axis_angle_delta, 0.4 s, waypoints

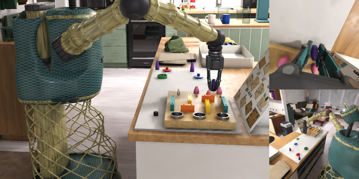R 790 -242 63, 0 0 -100, 100 -2 0, 22. Base. Camera 577 -1916 562, -10 95 -30, 100 10 -2

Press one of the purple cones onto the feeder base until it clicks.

position: 0.1 -0.1 0.4; rotation: -0.20 0.98 0.00 0.2; gripper: 0.0
base: 0.0 0.0 0.0
